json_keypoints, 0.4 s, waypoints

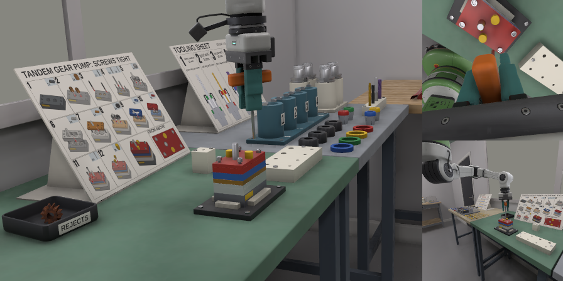R 632 -244 1023, 0 0 -100, 40 -92 0, 21. Base. Camera 612 724 1169, 10 -97 -21, -99 -8 -6
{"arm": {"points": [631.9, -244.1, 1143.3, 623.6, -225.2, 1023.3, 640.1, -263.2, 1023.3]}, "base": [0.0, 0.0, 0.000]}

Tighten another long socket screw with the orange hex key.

{"arm": {"points": [637.7, -219.7, 1142.9, 628.0, -217.2, 1022.9, 647.6, -221.5, 1022.9]}, "base": [0.4, 0.0, 0.000]}
